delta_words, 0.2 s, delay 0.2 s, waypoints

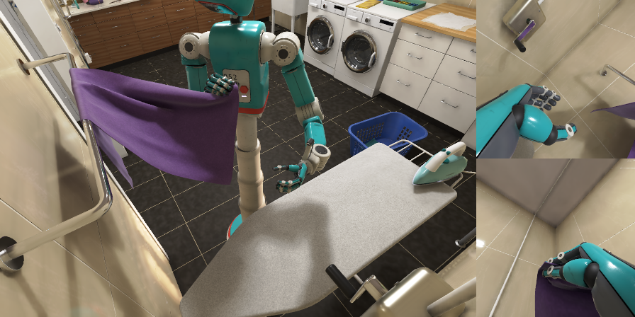R -43 301 519, 64 -23 -74, -40 -91 -7, 0, tips 10 27 83, 17 34 83, 3 30 84, -8 28 81, -17 30 72. L 59 508 418, -97 -22 -13, -13 0 99, 35, tips 10 -8 82, 14 -54 83, 3 -54 82, -8 -54 80, -19 -56 72. Camera 1771, -6 72 69, 100 9 0

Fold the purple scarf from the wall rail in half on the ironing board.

R right 16 up 11 near 4 tipaway 1 tipright 4t501516495i496491496m501495497r500501500l500500500 L right 0 cw 1 open 1t500501500i500500499m500499500r500500500
